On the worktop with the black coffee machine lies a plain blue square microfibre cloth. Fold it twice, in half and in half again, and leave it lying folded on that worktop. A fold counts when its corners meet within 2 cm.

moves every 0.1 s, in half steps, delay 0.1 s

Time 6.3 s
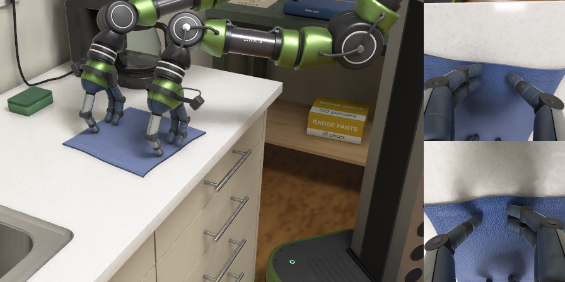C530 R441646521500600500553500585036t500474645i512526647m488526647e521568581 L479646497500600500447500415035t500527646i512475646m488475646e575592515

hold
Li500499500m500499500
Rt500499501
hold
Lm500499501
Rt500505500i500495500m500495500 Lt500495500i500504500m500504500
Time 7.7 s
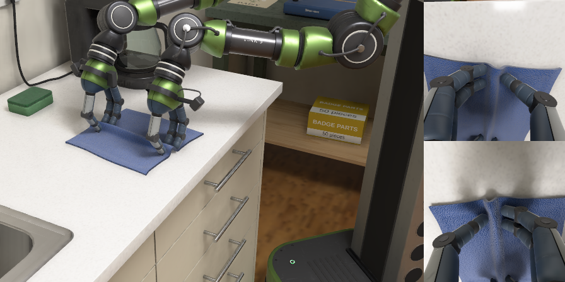C530 R441646521500600500553500585015t500484645i512516646m488516646e521568581 L479646497500600500447500415018t500517646i512482646m488482647e575592515

Rt500505500i500496500m500496500 Lt500494500i500505500m500505500
Rt500504500m500496500 Lt500494500i500505500m500505500
Rt500504500i500497500m500496500 Lt500495500i500504500m500505500
Rt500504501i500497501m500496501 Lt500495500i500504500m500505500
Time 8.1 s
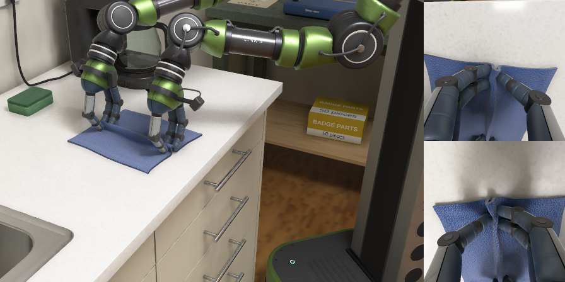C530 R441646521500600500553500585006t500490645i512512646m488512646e521568581 L479646497500600500447500415006t500511646i512487646m488488646e575592515

Rt500504501i500497501m500496501 Lt500494500i500504500m500505500
Rt500505500i500496500m500495500 Lt500499500i500504500m500505500
Rt500501499i500495500m500494499 L504508502i500505500m500506500
Ri500494500m500493499 Li500506500m500506500
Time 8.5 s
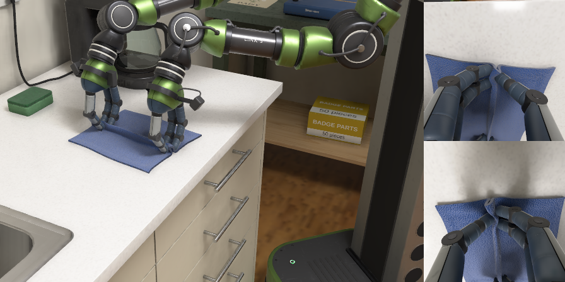C530 R441646521500600500553501585002t500491646i512510647m488510647e521568581 L479646497500600500447500415003t500510646i512488647m488491647e575592515

Rt500501499m500498499 Li500506499m500507499
Ri500494499 Li500507499m500501499
Rt500502499i500493499 Lt500492497i500506498m500506498
Rt500511495i500492496m500491496 Lt500482491i500513494m500513494
Rt500520489i500484492m500483492 Lt500473485i500520490m500521490
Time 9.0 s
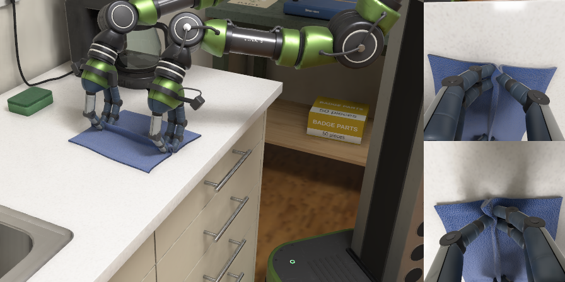C530 R441646521500600500553500585001t500490646i512507647m488509647e521568581 L479646498500600500447500415001t500511646i512492647m488493647e575592515

Rt500527484i500479488m500477489 Lt500472483i500521489m500522488
Lm500521489
R504500502 L504500500i500519490
R502488502 L504488500
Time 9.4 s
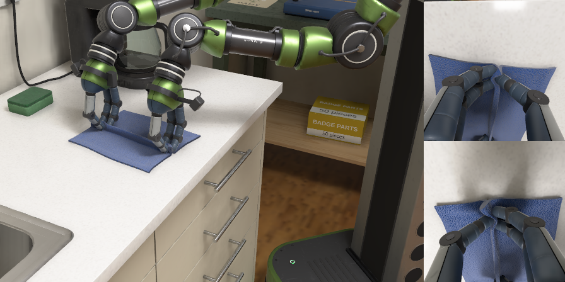C530 R441646521500600500553500585000t500491645i512506646m488506646e521568581 L479646497500600500447500415000t500509645i512493646m488495646e575592515

R500466500498502500500 L502466498498500500500
R500436498494502505500 L497436492496502502500
R500410496491506507500 L493410487491504507500
R497394492489508509500 L488396479489508509500
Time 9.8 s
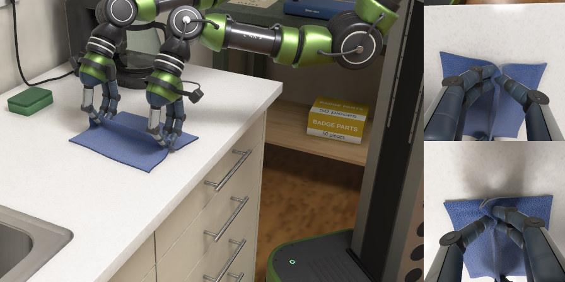C530 R440638520498600497554503584000t500491645i512506646m488506646e524572583 L478638496499600498446497416000t500509645i512494646m488495646e575592515

R495394490487514509500 L483396474487512509500
R493406491487516509500 L479406468485516510500
R493426493487516509500 L479426470487516509500
R496452496489514509500 L482450478487514509500
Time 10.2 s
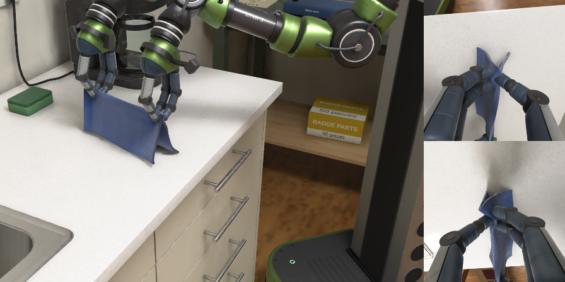C530 R439622519492599490560513579000t500491645i512505646m488506646e527576585 L475622491492599490440488421000t500509645i512494645m488495646e573591514

R498472500491510507500 L489472487491510507500
hold
hold
hold
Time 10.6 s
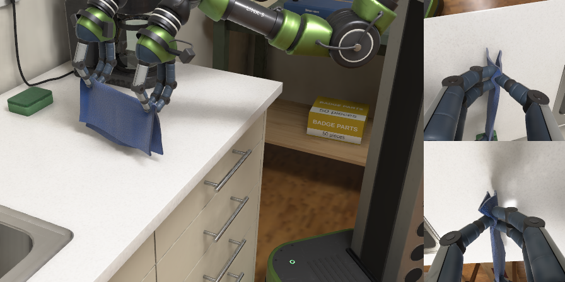C530 R438618518489598486563518576000t500491645i512505646m488506646e529578586 L473618489489598487437483424000t500509645i512494645m488495646e573591514

R502498502
hold
hold
R509508509494500505500 L511508509494500505500
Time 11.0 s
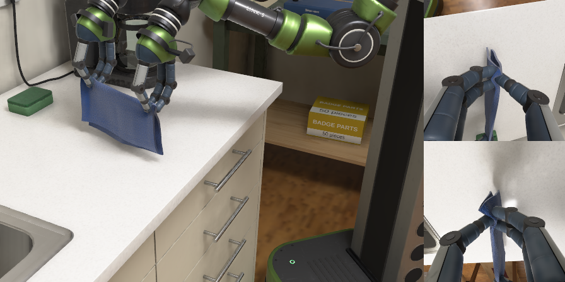C530 R438618518489598486563518576000t500491645i512505646m488506646e529578586 L473618489489598487437483424000t500509645i512494645m488495646e573591514

R518516518489500509500 L518516518489500511500
R530526535485500514500 L532524535485500514500
R541528548485500514500 L541526546485500514500
R550534557487500511500 L550534555487500511500
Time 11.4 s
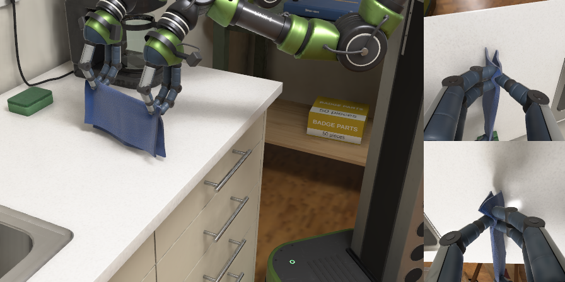C530 R442622523483596480562527574000t500491645i512505646m488506646e536585592 L476622494483596480438474426000t500509645i512494645m488495646e581595517

R552542561489500509500 L554542561489500509500
R552552563491500509500 L554552561489500509500
R552560561491500507500 L552560561491500507500
R550564557491500507500 L550564557491500507500
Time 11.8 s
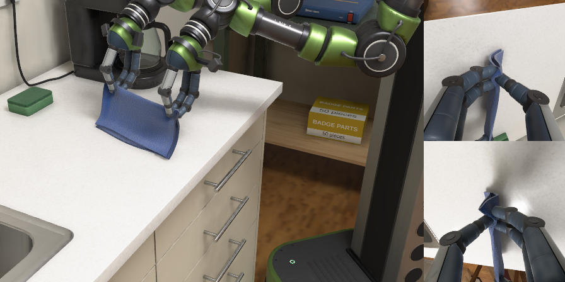C530 R451630533478594474560534572000t500491645i512505646m488506646e549595602 L485630504478594473440465428000t500509645i512494645m488495646e592599520

R547564554491500507500 L547564554491500507500
R541560548491500509500 L543558548491500507500
R536552543491502507500 L538552540493500507500
R527538531494502505500 L529538531494500505500
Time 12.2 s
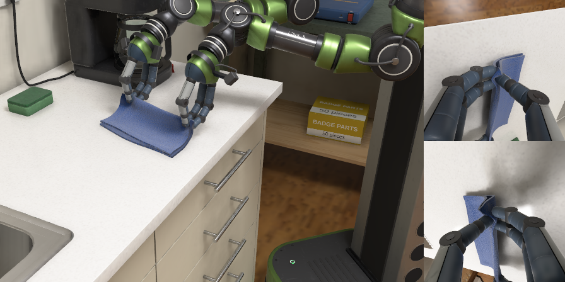C530 R458640541474591469558541570000t500491645i512505646m488506646e560600609 L492640513474591469442459430000t500509645i512494645m488495646e601601521

R520524522 L520526520
R511512511500500502500
hold
L502500502
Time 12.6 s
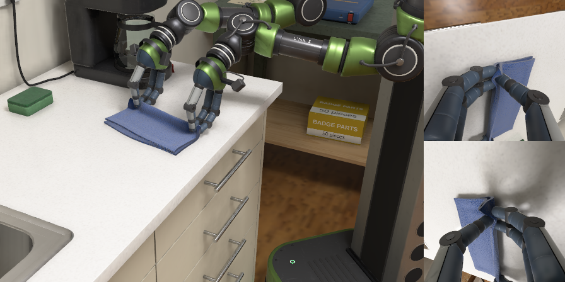C530 R460644544473591468558542569000t500491645i512505646m488506646e564601612 L494644515473591467442458430000t500509645i512494645m488495646e602602521

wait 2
Rt500523487i500484491m500483491 Lt500476486i500515492m500516491
Rt500507495i500498497m500497497 Lt500492494i500502498m500502497
Rt500489499i500515500m500514500 Lt500511499i500486501m500485500
Rt500482501i500520501m500519501 Lt500517500i500481501m500479501
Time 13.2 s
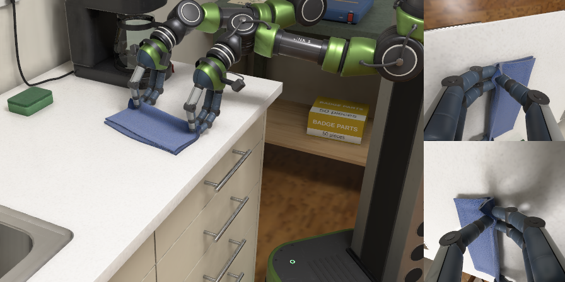C530 R460644544473591468558542570000t500490644i512507645m488507645e564601612 L494644515473591467442458430000t500510645i512492645m488494645e602601521

Rt500480501i500521501m500521501 Lt500519501i500480501m500478501
Rt500489501i500512501m500512501 Lt500511501i500489501m500488501
Ri500504500m500504500 Lt500504501i500496501m500496501
Rt500501500
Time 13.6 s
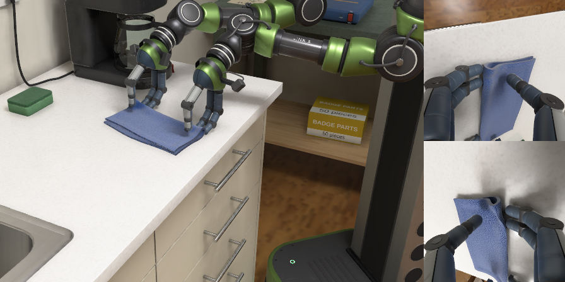C530 R460644544473591468558542569037t500473645i512527647m488527647e564601612 L494644515473591467442458430037t500528646i512473647m488473647e602602521

Lt500499500i500501500m500501500
hold
R504496502 L504496502
R507492505502500498500 L506492503504500500500
R507486505506500495500 L507484505506500497500
R507478505507500493500 L507478505507502493500
R504466502511500491500 L504468504511502491500
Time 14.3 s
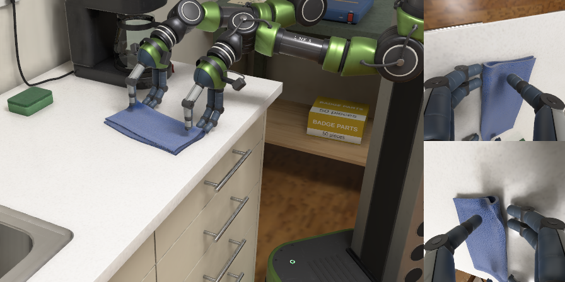C530 R460643545474592469559540570037t500473645i512527647m488527647e563601611 L495642516474592469442460430036t500527645i512474647m488474647e603602521

R502456500515500486500 L502458500515500486500
R500454496519498486500 L500456498519500484500
R500464496519498486500 L500462496517500484500
R501478494517492486500 L502470496515500486500
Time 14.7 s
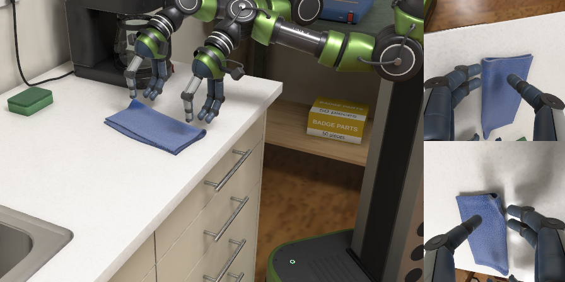C530 R461636545481595477561530573037t500473645i512527647m488527647e558599608 L495636516481596477439471427036t500527645i512474647m488474646e599601521

R503488490517484488500 L503478494513500489500
R506494483515472490500 L505484491513500491500
R510498477515458492500 L505488489513500491500
R511500471516444494500 L507488487511500491500
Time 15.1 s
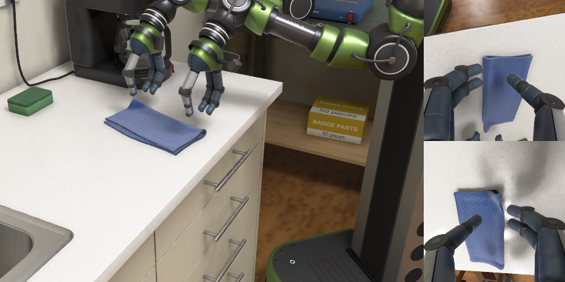C530 R461634543489598485554519582037t500473645i512527647m488527647e552597605 L495633515488598485437481425036t500527645i512474647m488474646e596600521

R512500463516430496500 L509490485511500491500
R516500456516416498500 L510490483509500491500
R519502450514402499500 L512492481509500493500
R523502446514388499500 L514494479507500493500
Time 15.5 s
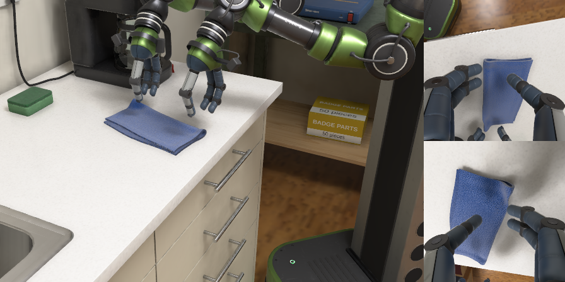C530 R463635537495600492516509598037t500473645i512527647m488527647e543592599 L496631513493599492436489424036t500527645i512474647m488474646e595600520

R524504441512378499500 L516496476506500495500
R526504435510368501500 L516496474504500496500
R527506429508362501500 L518496474504500498500
R524504439506384499500 L514498479
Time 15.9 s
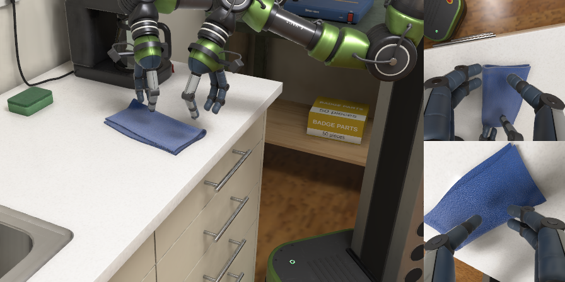C530 R467636527499600498447501585037t500473645i512527647m488527647e531580587 L499631509496600495436493424036t500527645i512474647m488474646e596600518

R518500462504428498500 L511498487
hold
R504498500500492500500
hold
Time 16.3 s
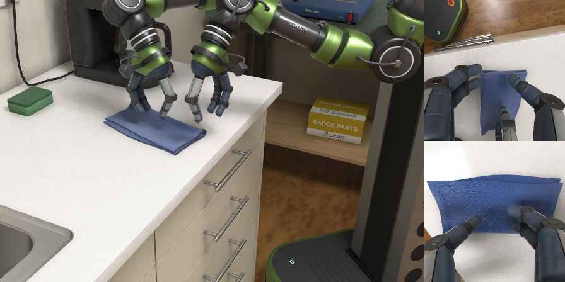C530 R470637521500600500417500556037t500473645i512527647m488527647e526572580 L500631506496600496436495424036t500527645i512474647m488474646e597600518

hold
hold
hold
L500500498
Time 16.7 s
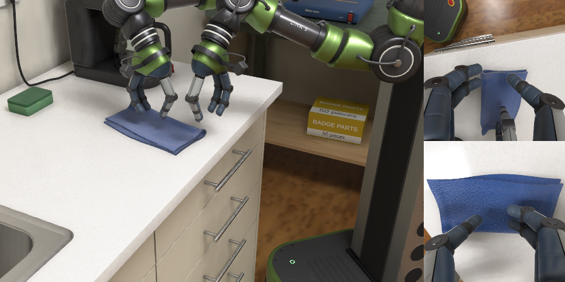C530 R470637521500600500417500555037t500473645i512527647m488527647e526572580 L500630507496600496436494424036t500527645i512474647m488474646e597600518

R500498500
hold
hold
hold
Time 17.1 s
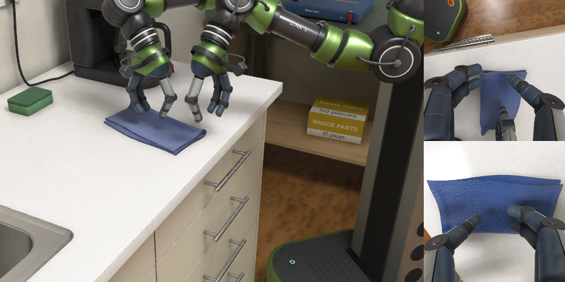C530 R469637521500600500417500555037t500473645i512527647m488527647e525572580 L500631506496600496436494424036t500527645i512474647m488474646e597600518

R500520504 L502498498502498500500
R501540506 L503498494506498501500
R501550506 L501498490508498501500
R500544504 L501498490508498503500
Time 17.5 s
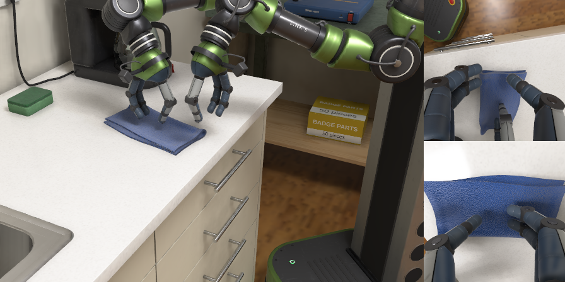C530 R469642521500600500417500555037t500473645i512527647m488527647e524571580 L500631506496600498436496423036t500527645i512474647m488474646e597600517

R502528502 L497498490508498501500
R502516502500502502500 L497498490506498501500
R500506498500514500500 L495498490506498501500
R495506492500528500500 L493498491506498503500
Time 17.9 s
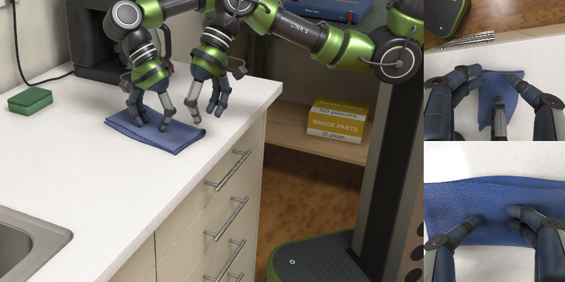C530 R469646521500600500418500557036t500473645i512526646m488526646e524569579 L499630504495600503437499422036t500527645i512474647m488474646e596600516

R491504487500546500500 L489498491506500503500
R486504481500558500500t500499501 L487500491506500503500
R484504477500570500500 L487500491506500501500
R484504476498578500500m500500501 L485500491506498501500
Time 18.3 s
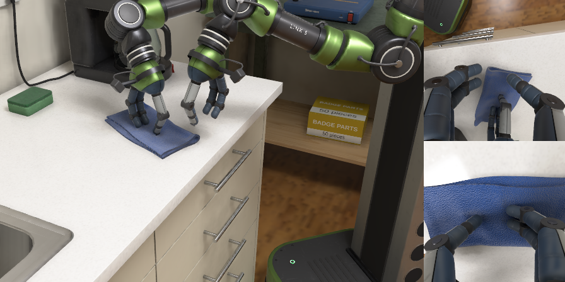C530 R466646518500600501439499579036t500473645i512526646m488526646e525571580 L497630502493600507438501422036t500527645i512474647m488474646e595600516

R486504475498584500500i500501501 L485498491
R486504477498588500500 L483498492504498502500
R486506477498590500500 L481498492
R486506479498592502500m500499500 L481498492504500502500
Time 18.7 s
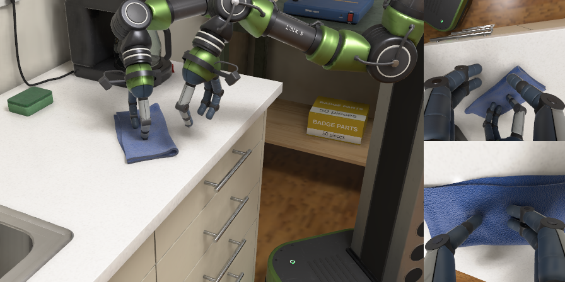C530 R463646514500600500484500599036t500474646i512526647m488527647e529576581 L494630501492599509438503421036t500527645i512474647m488474646e592599515

R488506481498590502500 L481500492504500502500
R492506483500586502500 L479498492
R494506484498580500500t500498500m500499500 L477498492
R495504488498572500500 L477500492
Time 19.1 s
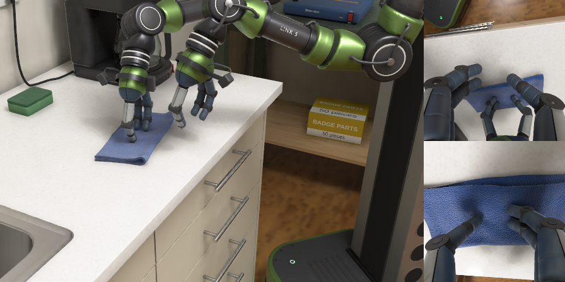C530 R461646511500600501533499594036t500474645i512526647m488526647e534579581 L490630499492599511438504421036t500527645i512474647m488474646e589598514

R497506492498562502500 L477500492
R500504496500552502500m500499500 L475500492502500502500
R504492500500534502500t500498501 L471500495
R504480502m500499500 L468502499
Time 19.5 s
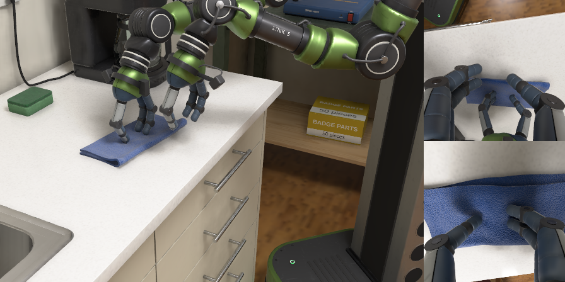C530 R460645510500600500561500579036t500473645i512526647m488526647e536580580 L486631498492599512438504421036t500527645i512474647m488474646e585597513

R500470504498506498500 L460504506
R493462507498500496500 L453506515
R485460514495500490500t500501499m500501500 L446508519
R476460518495498486500 L440510524
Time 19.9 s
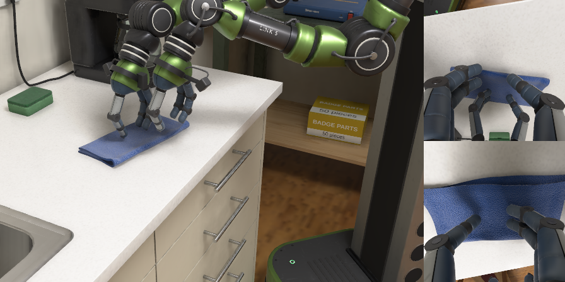C530 R459640510502600499563500578037t500471646i512526647m488525647e536580581 L478632499492599512438504421036t500527645i512474647m488474646e578594513

R466462525492498483500 L436512524
R463466528492496481500t500501500 L438512526
R472476521 L456508518
R487486511
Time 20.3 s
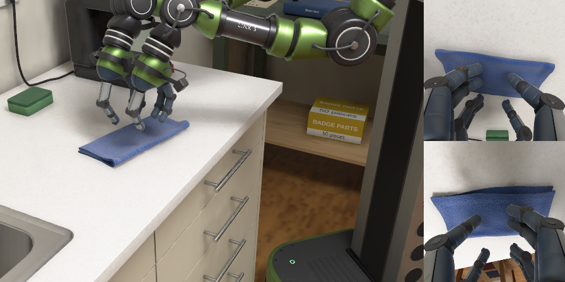C530 R453635514512599495561497579036t500473645i512526647m488526647e528575581 L468634503492599512438504421036t500527645i512474647m488474646e569589514

hold
hold
hold
R502498502500500498500
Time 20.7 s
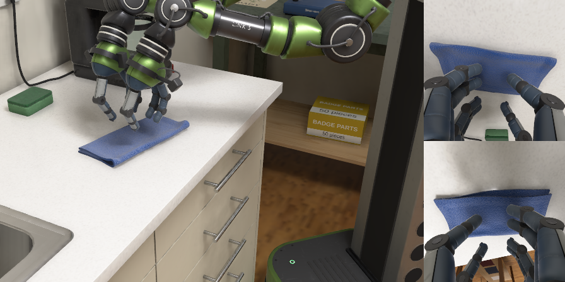C530 R453634515513599495561496579036t500473645i512526647m488526647e528575582 L467634503491599512438504421036t500527645i512474647m488474646e569589514

hold
hold
hold
R506518499500502502500 L502518500
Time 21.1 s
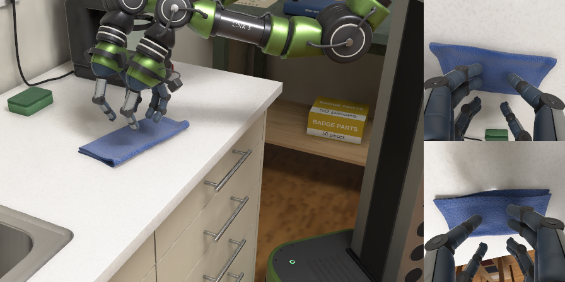C530 R453634515514599495561496579036t500473645i512526647m488526647e527574581 L467634503491599512438504421036t500527645i512474647m488474646e569589514

R508538497500504502500 L504538498500504500500
R510554497500506500500 L504552496
R506552497 L504550496500504500500
R504542500 L502540498
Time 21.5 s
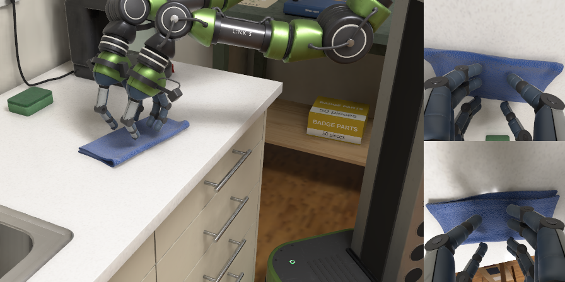C530 R454642514513599494563496577036t500473645i512526647m488526647e527574581 L467641503492599512437504423036t500527645i512474647m488474646e569589514

R502530500 L502530500
R504518502 L502520500
R504512502 L502512500
Rt500499500
